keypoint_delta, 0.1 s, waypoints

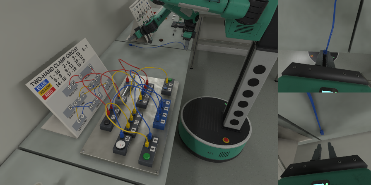R -67 621 1379, -73 59 35, -43 1 -90, 23. L 321 605 1193, 0 100 0, 41 0 91, 12. Base. Camera 684, 0 65 76, 100 1 0

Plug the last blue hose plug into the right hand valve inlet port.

R500506502498500499499500499 L499500500497500489507500511 B500500500
